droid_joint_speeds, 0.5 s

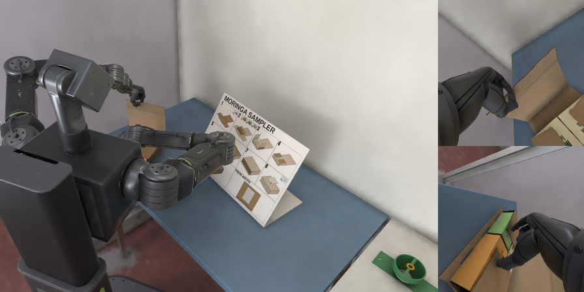R joints 76 17 -95 119 32 -58 12, 415 121 850, 59 3 -81, -4 100 1, 45, tips 10 1 104, 13 80 105, 5 37 63, -8 34 56, -18 33 50. L joints 112 45 -110 109 68 -62 66, 563 155 957, 3 0 -100, -100 8 -3, 0, tips 15 -35 90, 16 -45 91, 5 -38 53, -8 -35 47, -18 -35 43. Torso joints 627. Base. Camera -468 -543 1709, 75 25 -62, 34 -94 4

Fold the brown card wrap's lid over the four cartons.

[-0.01, 0.00, 0.00, 0.00, -0.01, 0.00, 0.00, 0.62, 0.000, 0.000, 0.000, 0.000, 0.000, 0.000, 0.000, 0.000, 0.000, 0.000, 0.000, 0.000, 0.000, 0.000, 0.000, 0.08, 0.26, 0.02, 0.71, -0.38, -0.23, 0.48, 1.00, 0.000, 0.000, 0.000, 0.000, 0.000, 0.000, 0.000, 0.000, 0.000, 0.000, 0.000, 0.000, 0.000, 0.000, 0.000, 0.003, 0.000, 0.000, 0.000]
